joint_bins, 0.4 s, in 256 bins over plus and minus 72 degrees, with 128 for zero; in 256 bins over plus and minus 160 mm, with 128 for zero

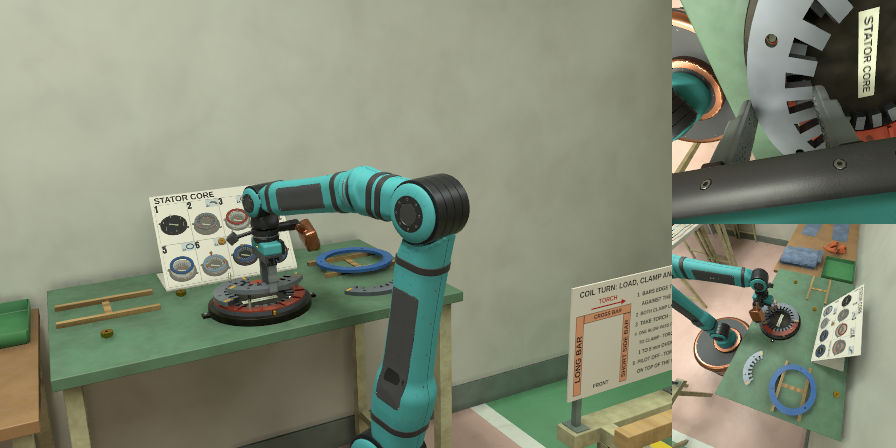R joints -8 -17 117 0 80 107, 477 58 94, 0 -1 -100, 99 -16 0, 51. Base. Camera -961 764 641, 82 -52 -24, -55 -84 -5

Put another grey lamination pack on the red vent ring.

127 127 132 126 123 129 96 128 128 128
